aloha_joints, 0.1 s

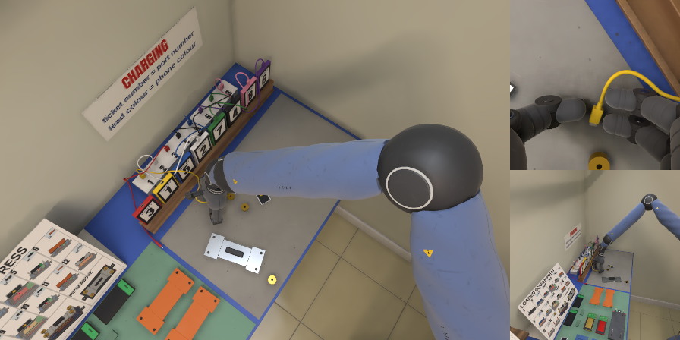R joints -15 125 -42 96 -15 25 -164, 506 -908 832, 21 1 -98, 7 -100 1, 18, tips 0 -21 159, 15 20 160, -15 19 160. Torso joints 595. Base. Camera 427 -610 1880, -8 -35 -94, -98 19 1
[-0.260, 2.190, -0.740, 1.677, -0.256, 0.444, -2.870, 0.12, 0.000, -0.021, 0.159, 0.015, 0.020, 0.160, -0.015, 0.019, 0.160, 0.595, 0.000, 0.000, 0.000]

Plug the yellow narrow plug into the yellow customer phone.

[-0.260, 2.190, -0.739, 1.676, -0.256, 0.445, -2.871, 0.10, 0.000, -0.019, 0.159, 0.015, 0.017, 0.160, -0.015, 0.017, 0.160, 0.595, 0.000, 0.000, 0.000]
